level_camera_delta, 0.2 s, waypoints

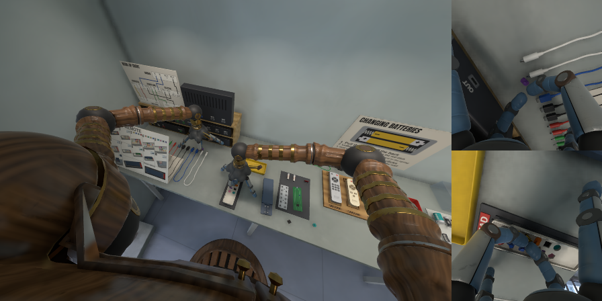R 68 809 405, 2 100 -1, -68 0 -73, 1, tips 0 -10 163, 127 0 173, 0 10 163, -121 0 175. L -170 797 664, 0 100 -1, 8 -1 -100, 7, tips 0 13 163, 146 0 157, 0 -13 163, -144 0 159. Base. Head 20 52. Camera 837, 0 79 62, 100 0 0

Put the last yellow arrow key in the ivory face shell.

R500503499500500500499t500503497i505500496m499494495r499500500 L500500500500500500499t500499500i499500500m500500500r498500498 B500500500 E499500
